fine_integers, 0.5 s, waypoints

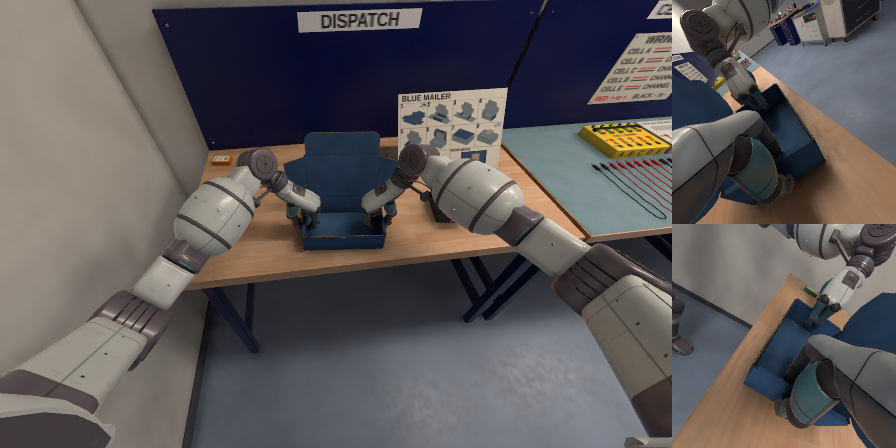R 674 -101 35, 2 -15 -99, -7 99 -15, 0, tips 22 41 152, 25 66 151, 9 56 74. L 654 127 39, 1 2 -100, -8 100 2, 0, tips 22 -41 152, 25 -66 152, 9 -56 74. Base. Camera 99 4 695, 65 3 -76, 5 -100 0
67405,-10139,3466,-1102,31164,-2295,0,2170,4061,15224,2543,6595,15081,898,5601,7370,65449,12678,3932,-1277,31260,302,0,2152,-4092,15206,2530,-6588,15170,870,-5586,7375,0,0,0

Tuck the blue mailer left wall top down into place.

67471,-10118,2186,-1115,31258,-2168,0,2285,5289,14870,2568,6343,14995,885,5567,7906,65484,12526,2279,-1281,31404,2188,0,2253,-5353,14876,2557,-6110,14994,859,-5528,7915,-2,-3,-1
